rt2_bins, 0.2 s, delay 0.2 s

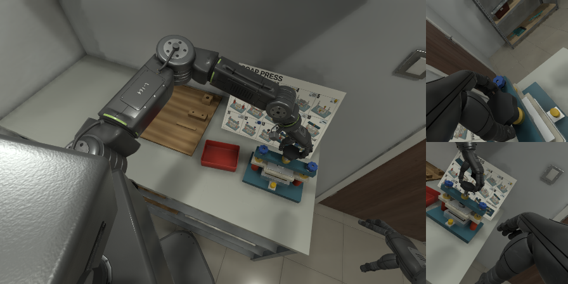R 542 -188 251, -10 26 -96, 72 68 12, 81, tips 13 -10 103, 18 89 104, 3 90 105, -11 90 102, -24 88 86. L 588 101 207, -1 2 -100, -68 73 2, 53, tips 12 -7 105, 21 -72 105, 5 -72 105, -8 -33 51, -18 -34 46. Base. Camera 187 -57 753, 29 47 -83, 88 -47 4

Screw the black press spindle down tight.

0 128 128 128 128 128 128 0 128 128 128 128 128 128 128 128 128 128 128 128 128 128 128 128 128 128 127 127 210 43 128 128 128 128 128 128 128 128 128 128 128 129 128 128 130 128 128 128
